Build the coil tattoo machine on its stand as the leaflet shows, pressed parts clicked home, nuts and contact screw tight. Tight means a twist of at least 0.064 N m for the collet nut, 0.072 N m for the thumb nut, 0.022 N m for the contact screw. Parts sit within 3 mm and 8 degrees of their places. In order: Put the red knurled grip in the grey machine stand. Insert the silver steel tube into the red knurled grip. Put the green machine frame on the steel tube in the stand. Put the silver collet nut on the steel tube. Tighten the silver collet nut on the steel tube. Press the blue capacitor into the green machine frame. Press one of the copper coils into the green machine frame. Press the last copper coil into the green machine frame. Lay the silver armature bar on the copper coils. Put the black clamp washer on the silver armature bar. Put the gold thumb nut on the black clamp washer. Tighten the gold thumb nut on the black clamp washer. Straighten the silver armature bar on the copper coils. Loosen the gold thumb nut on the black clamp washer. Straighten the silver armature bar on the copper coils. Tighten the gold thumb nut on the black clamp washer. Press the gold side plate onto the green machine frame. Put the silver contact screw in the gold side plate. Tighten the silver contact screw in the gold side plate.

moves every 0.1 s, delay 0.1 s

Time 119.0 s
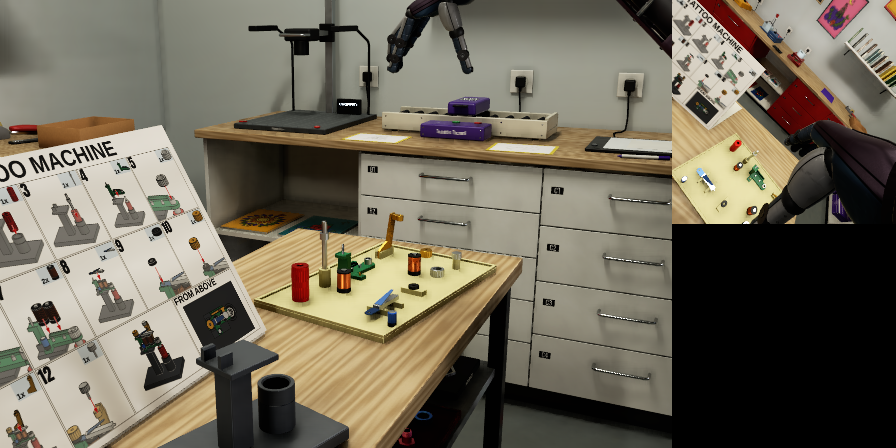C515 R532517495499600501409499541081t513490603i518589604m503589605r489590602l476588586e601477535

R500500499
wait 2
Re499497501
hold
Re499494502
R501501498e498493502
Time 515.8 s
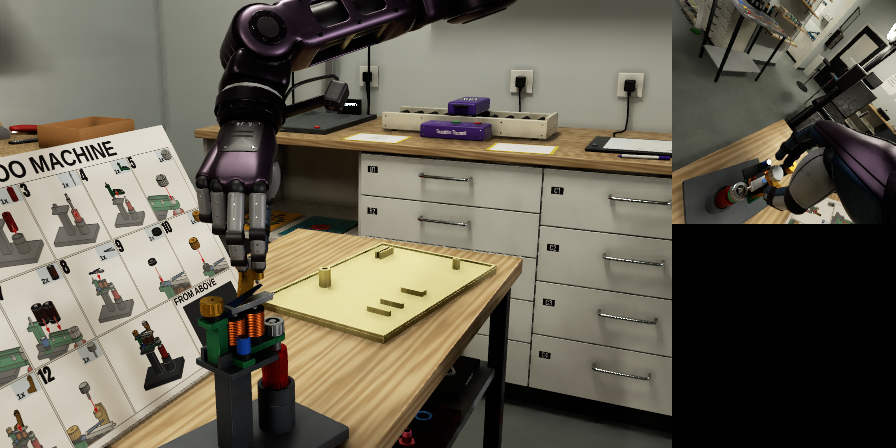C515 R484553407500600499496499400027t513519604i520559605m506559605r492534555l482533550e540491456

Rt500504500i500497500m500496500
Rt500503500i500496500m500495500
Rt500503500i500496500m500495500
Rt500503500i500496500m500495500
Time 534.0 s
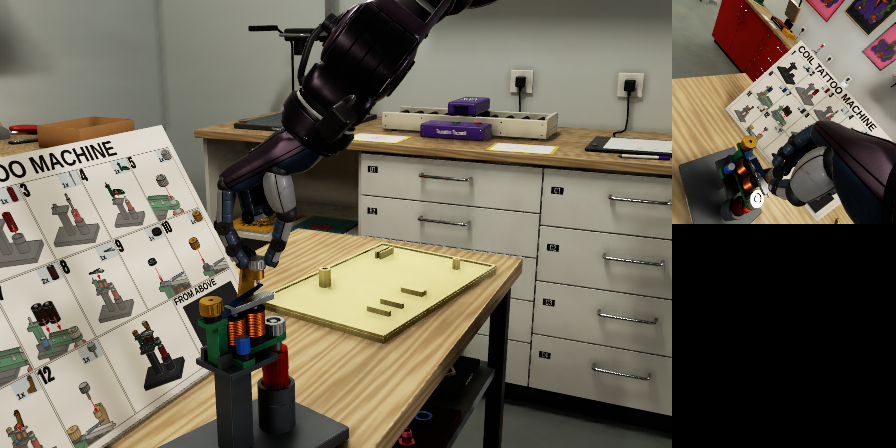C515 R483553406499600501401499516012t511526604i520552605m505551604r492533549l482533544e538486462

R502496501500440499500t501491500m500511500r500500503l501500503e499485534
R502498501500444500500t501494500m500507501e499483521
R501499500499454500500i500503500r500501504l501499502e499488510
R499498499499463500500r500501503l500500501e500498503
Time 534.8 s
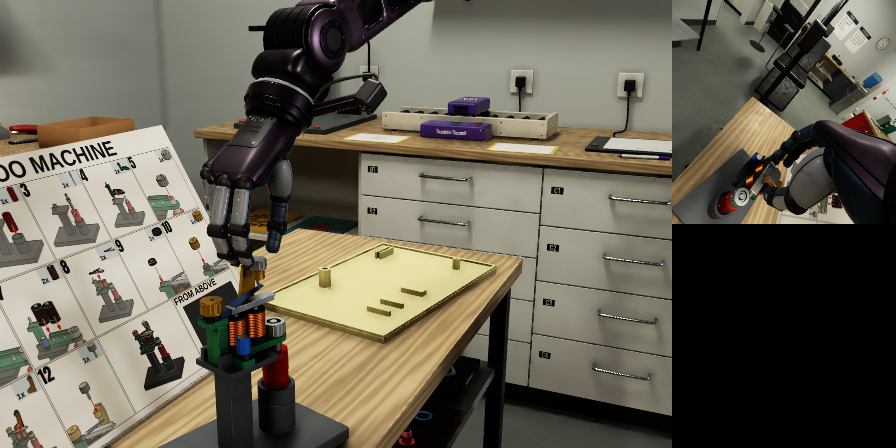C515 R484552407500600501455500411031t512518604i520561605m505561605r492534555l482532549e539487469

R502504498499467500500t500509500i500491500m500490500
R503503498499480500500t500503500i500499500m500498500
R502500498t500501500i500499500m500498500
Rt500503500i500495500m500495500
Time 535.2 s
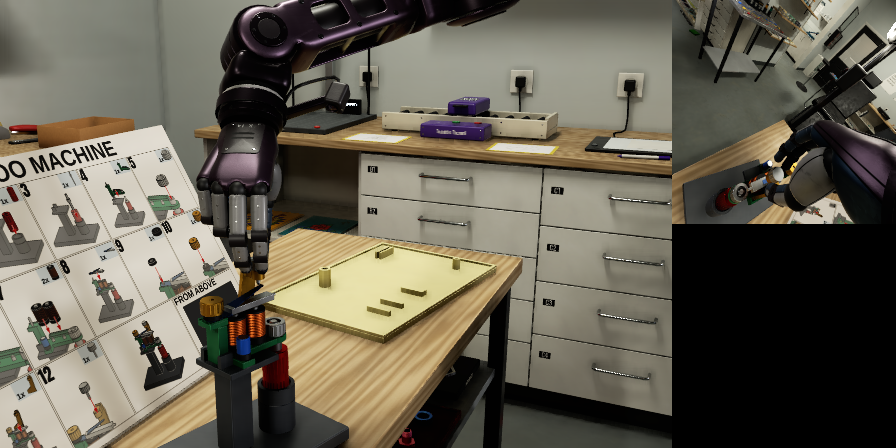C515 R484553406500600498491498400022t512522604i520557605m505556605r492534555l482532550e539492460

R502500501501500501500t500503500i500496500m500495500
R501499500i500495500m500494500
Rt500504500i500496500
Rm500499499
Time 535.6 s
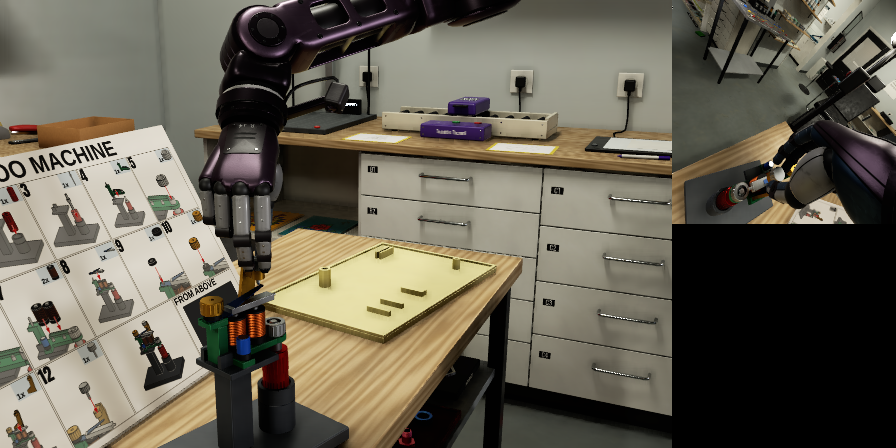C515 R484553407499600499491499400016t512524604i520554605m505552606r492534555l482532550e539492460

Rt500503500
Rm500497499
Rt501505498i499498499m500496499r500501498l500501498
Rt501503499i499499499r500500497l500500498
R501500499500507500500t501505499i499497499m500495499
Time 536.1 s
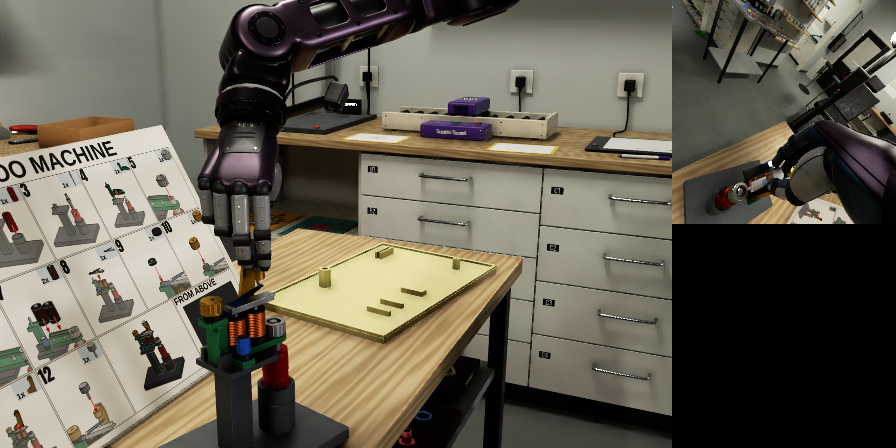C515 R484553407499600499491499400011t513527604i520550605m506550605r492534554l482533549e539492460

R500500500501523500500t500506499r500500498l500500498
R501499500501536500500t500508498m499495499r500500498
R502499500500540501500i500497499r500500498l501501498
R502500500499538500500t500509497i500496499m499495498r500500498l501501498
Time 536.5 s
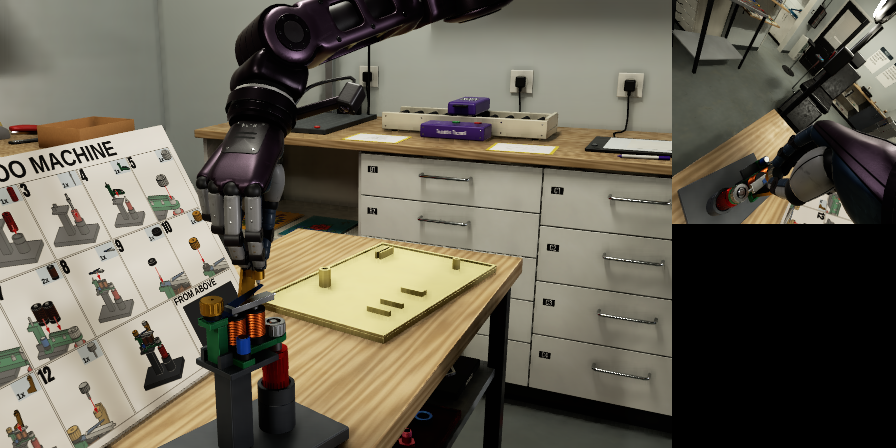C515 R484553407499600501458501409009t513528604i520550605m505549606r492534551l482533547e539488471

R502500499499537500500t500509497i499495499m500494497r500500498
R502500498499538500500t500509497m500493497r500500498l500500498
R502499498499540500500r499501498l500500498
R501499498499544500500t500508498m500494498
